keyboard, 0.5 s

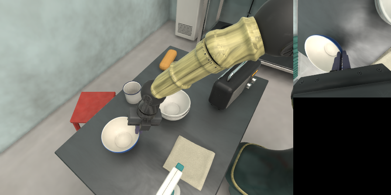R -76 584 314, -30 95 -3, 95 30 11, 4. Camera 668, -6 77 63, 100 8 0

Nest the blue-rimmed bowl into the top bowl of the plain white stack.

> d58 r82 w35 e4 x4
